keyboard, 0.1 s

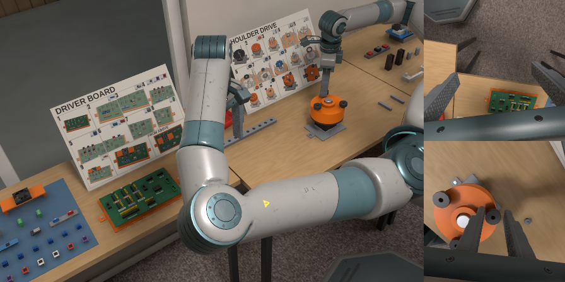R 336 910 1267, -1 100 1, 26 -1 96, 33. L -33 689 746, 0 100 0, -63 0 -78, 128. Base. Camera 1046, -5 66 75, 100 8 0

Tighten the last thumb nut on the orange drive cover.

R> s1 q5 x13 L> d1 s1
